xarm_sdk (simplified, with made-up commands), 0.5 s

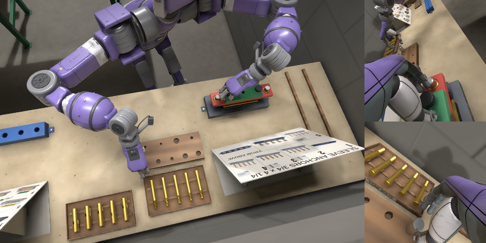R 504 -373 81, 0 0 -100, 94 -35 0, 41, tips 15 19 124, 24 75 125, 6 75 125, -10 40 66. L 471 57 138, 0 0 -100, 14 99 0, 42, tips 15 -18 124, 24 -75 125, 7 -75 126, -10 -40 64. Base. Camera 657 -340 920, -23 21 -95, 56 82 4
right.set_servo_cartesian([503.9, -372.5, 81.2, 179.9, 0.2, 69.7])
right.set_gripper_position(367)
right.move_thumb(15.4, 18.7, 123.9)
right.move_index(23.7, 75.0, 125.1)
right.move_middle(6.3, 75.3, 125.1)
right.move_ring(-9.9, 40.1, 65.8)
left.set_servo_cartesian([471.4, 57.5, 138.1, 180.0, 0.0, 171.9])
left.set_gripper_position(371)
left.move_thumb(14.7, -18.4, 124.3)
left.move_index(23.9, -75.3, 125.3)
left.move_middle(6.9, -75.3, 125.6)
left.move_ring(-9.8, -40.4, 64.0)
base.move(0.0, 0.0, 0.0)

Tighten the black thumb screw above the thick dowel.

right.set_servo_cartesian([503.7, -372.7, 81.4, 179.9, 0.2, 69.7])
right.set_gripper_position(370)
right.move_thumb(15.5, 18.7, 123.9)
right.move_index(24.0, 75.3, 125.1)
right.move_ring(-9.9, 40.2, 65.0)
left.set_servo_cartesian([471.4, 57.1, 138.3, 180.0, 0.0, 187.6])
left.move_thumb(14.8, -18.1, 124.3)
left.move_index(24.0, -75.5, 125.3)
left.move_middle(6.8, -75.0, 125.5)
left.move_ring(-9.8, -40.5, 66.3)
base.move(0.1, 0.1, 0.0)
